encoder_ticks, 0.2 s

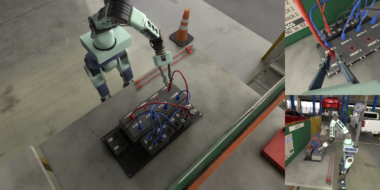R joints 10 44 53 135 66 -65 -36, 481 152 193, 67 -17 -72, -26 -97 -1, 20. Torso joints 452. Base. Camera 881 -370 1161, -39 31 -87, 63 78 -1
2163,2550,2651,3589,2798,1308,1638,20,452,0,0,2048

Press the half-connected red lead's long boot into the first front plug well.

2159,2558,2645,3588,2790,1305,1643,10,452,0,0,2048
